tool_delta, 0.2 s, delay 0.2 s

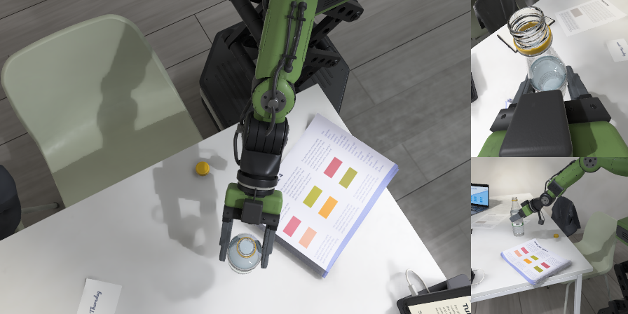R 26 783 69, -14 52 -84, -99 0 17, 62. Camera 1671, 1 95 31, 100 -1 0

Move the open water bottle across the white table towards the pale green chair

R463504438499500501490
